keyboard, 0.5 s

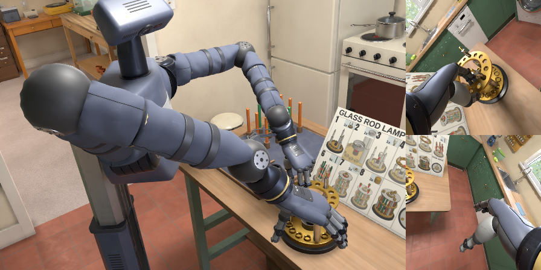R 142 552 541, 0 100 0, 100 0 -3, 96, tips 15 -12 123, 21 106 124, 4 106 125, -13 107 122, -28 104 102. L 213 747 946, 3 100 0, -45 1 89, 24, tips 16 -28 124, 24 -67 125, 8 -66 125, -11 -42 56, -22 -42 51. Base. Camera 892, -5 49 87, 99 11 0

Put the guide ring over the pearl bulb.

L> f19 x15
